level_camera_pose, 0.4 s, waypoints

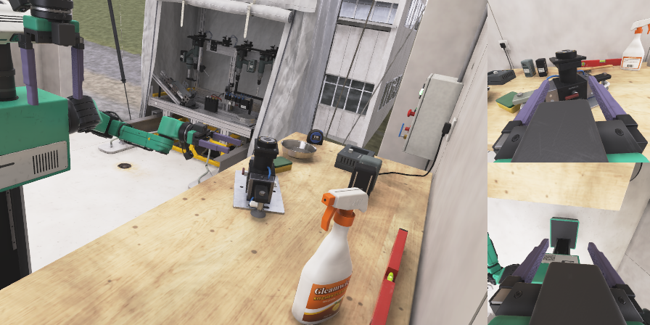R -333 196 665, 0 100 0, -50 0 -87, 80. L 19 382 1025, 92 1 -39, -39 -1 -92, 80. Camera 507, 6 39 92, 99 -15 0
R417549416500600500450500413080 L505595506592501461461499408080

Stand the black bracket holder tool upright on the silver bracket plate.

done
